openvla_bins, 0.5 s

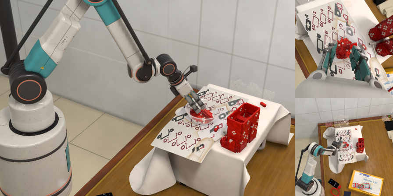R 208 23 1959, 54 60 59, 29 52 -80, 50. Camera 1449, -1 -84 -55

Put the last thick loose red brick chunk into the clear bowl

118 103 108 128 128 128 191
